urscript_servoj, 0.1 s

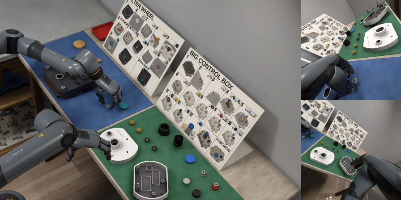R joints 77 120 -63 120 -78 61 -156, 465 -317 1095, 0 0 -100, 100 0 0, 96, tips 17 -13 122, 29 106 123, 6 107 125, -18 107 121. L joints 55 47 -54 99 58 -61 24, 647 65 896, 0 0 -100, -81 59 0, 27, tips 17 -25 124, 25 -69 124, 6 -68 124, -13 -40 67. Torso joints 597. Base. Camera 291 -1117 2180, 30 64 -71, 93 -35 8
servoj([1.3452, 2.0967, -1.0976, 2.0955, -1.3636, 1.0614, -2.7191]) # right
rq_move(0) # right
set_thumb([0.017, -0.013, 0.122]) # right
set_index([0.029, 0.106, 0.123]) # right
set_middle([0.006, 0.107, 0.125]) # right
set_ring([-0.018, 0.107, 0.121]) # right
servoj([0.9666, 0.8135, -0.9418, 1.7225, 1.0043, -1.0567, 0.4129]) # left
rq_move(182) # left
set_thumb([0.017, -0.025, 0.124]) # left
set_index([0.025, -0.069, 0.124]) # left
set_middle([0.006, -0.068, 0.124]) # left
set_ring([-0.013, -0.040, 0.067]) # left
set_torso([0.597])
set_base([0.000, 0.000, 0.0000])

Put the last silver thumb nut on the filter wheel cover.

servoj([0.9556, 0.8107, -0.9474, 1.7201, 0.9931, -1.0460, 0.4131]) # left
rq_move(181) # left
set_index([0.026, -0.068, 0.124]) # left
